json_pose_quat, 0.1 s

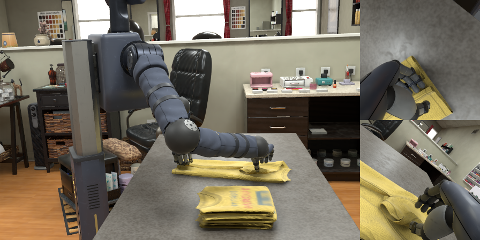R 466 -270 48, 30 36 -88, 56 68 47, 26, tips 15 26 124, 21 67 125, 4 67 125, -12 66 122, -28 68 109. L 252 -53 46, 40 49 -77, 49 60 63, 25, tips 15 -27 124, 21 -67 125, 4 -66 125, -13 -66 122, -27 -68 110. Base. Camera -296 -1421 543, 36 90 -23, 92 -38 -4
{"right": {"position": [0.466, -0.270, 0.048], "rotation": [0.081, 0.329, 0.913, 0.228], "gripper": 0.026, "thumb": [0.015, 0.026, 0.124], "index": [0.021, 0.067, 0.125], "middle": [0.004, 0.067, 0.125], "ring": [-0.012, 0.066, 0.122], "little": [-0.028, 0.068, 0.109]}, "left": {"position": [0.252, -0.053, 0.046], "rotation": [0.114, 0.317, 0.887, 0.317], "gripper": 0.025, "thumb": [0.015, -0.027, 0.124], "index": [0.021, -0.067, 0.125], "middle": [0.004, -0.066, 0.125], "ring": [-0.013, -0.066, 0.122], "little": [-0.027, -0.068, 0.110]}, "base": [0.000, 0.000, 0.000]}

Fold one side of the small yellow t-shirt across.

{"right": {"position": [0.457, -0.283, 0.063], "rotation": [0.073, 0.330, 0.919, 0.203], "gripper": 0.024, "thumb": [0.015, 0.027, 0.125], "middle": [0.004, 0.066, 0.126]}, "left": {"position": [0.244, -0.065, 0.062], "rotation": [0.100, 0.322, 0.899, 0.280], "gripper": 0.024, "index": [0.021, -0.066, 0.125], "middle": [0.004, -0.067, 0.125]}}
